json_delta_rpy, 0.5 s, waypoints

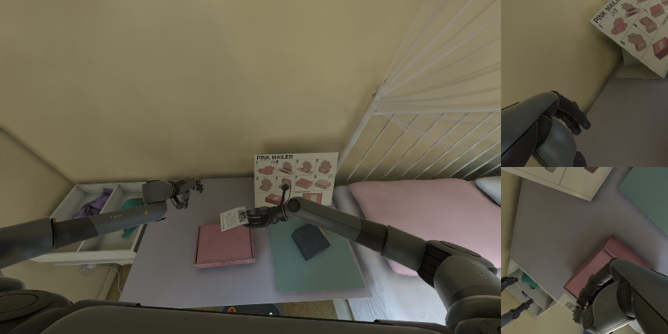R 434 42 964, -12 99 10, 9 11 -99, 0, tips 19 39 123, 24 52 121, 6 50 118, -14 62 121. L 534 283 933, 8 -4 -100, -92 39 -9, 77, tips 12 16 120, 26 -76 125, 6 -79 125, -15 -74 121. Base. Head 3 48. Camera 129 4 1594, 67 3 -74, 5 -100 0

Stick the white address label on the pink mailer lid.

{"right": {"position": {"x": -0.8, "y": 30.8, "z": 16.9}, "rotation": {"roll": 11.0, "pitch": -1.5, "yaw": -10.3}, "thumb": {"thumb_x": 1.5, "thumb_y": 10.3, "thumb_z": -4.0}, "index": {"index_x": 0.1, "index_y": -4.2, "index_z": -2.4}, "middle": {"middle_x": 0.0, "middle_y": -3.2, "middle_z": -1.9}, "ring": {"ring_x": -0.3, "ring_y": 0.6, "ring_z": 0.0}}, "left": {"position": {"x": 0.0, "y": -0.1, "z": 0.2}, "thumb": {"thumb_x": 0.1, "thumb_y": 0.2, "thumb_z": 0.3}, "index": {"index_x": 1.2, "index_y": 0.1, "index_z": 0.1}, "middle": {"middle_x": 0.0, "middle_y": 0.3, "middle_z": 0.7}, "ring": {"ring_x": -0.1, "ring_y": -0.5, "ring_z": 0.0}}, "head": {"pan": 0.2, "tilt": 0.0}}
